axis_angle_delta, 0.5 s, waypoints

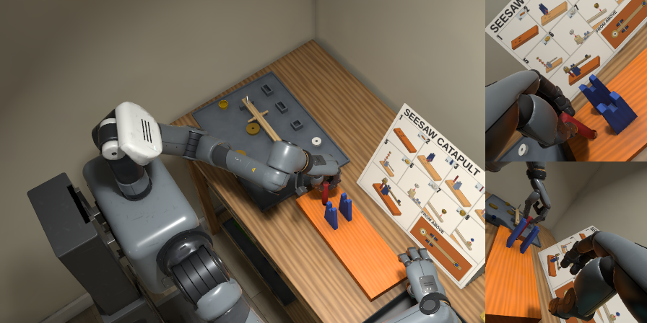R 520 -390 152, 21 45 -87, 37 79 50, 49, tips 17 14 124, 27 80 125, 6 80 124, -16 81 121. L 509 -63 129, 0 0 -100, -98 17 0, 9, tips 17 -35 123, 25 -60 125, 6 -60 125, -13 -42 57. Camera -1 -751 1562, 21 52 -83, 85 -52 -11

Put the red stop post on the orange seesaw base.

right position: 0.0 0.0 0.0; gripper: 5.0; thumb: 0.0 0.0 0.0; index: 0.0 0.0 0.0; middle: 0.0 0.0 0.0; ring: 0.0 0.0 0.0
left position: -0.2 -0.1 -0.8; rotation: -0.30 -0.92 0.26 1.6; gripper: 0.0; thumb: 0.2 -1.9 -0.7; index: -0.1 1.0 -0.3; middle: 0.0 0.9 -0.4; ring: 0.0 0.1 0.0
